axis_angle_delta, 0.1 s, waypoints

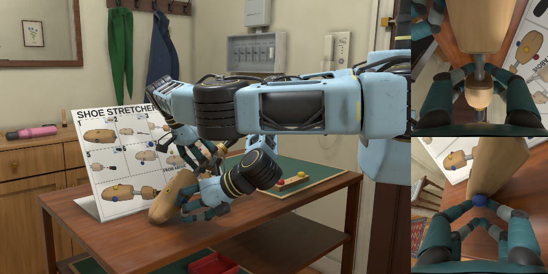R 479 78 43, 81 -7 -58, -42 -76 -50, 19, tips 19 -17 131, 19 18 130, -19 6 130, -19 -6 131. L 485 -52 124, -31 -40 -87, 85 -52 -6, 11, tips 19 14 131, 19 -13 131, -19 -32 131, -19 31 130. Base. Camera 146 790 387, 36 -91 -21, -93 -37 0

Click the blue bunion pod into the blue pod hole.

right position: 0.3 -0.2 0.0; rotation: -0.14 0.03 0.99 0.5; gripper: 0.3; thumb: 0.0 0.5 -0.1; index: 0.0 -1.0 -0.3; middle: 0.0 -0.7 -0.3; ring: 0.0 0.8 -0.3
left position: 0.0 0.1 0.1; rotation: -0.72 0.69 -0.09 1.0; gripper: 0.0; thumb: 0.0 -1.7 -0.7; index: 0.0 2.8 -1.5; middle: -0.1 3.2 -1.1; ring: 0.0 -3.3 -1.2
base: 0.0 0.0 0.0
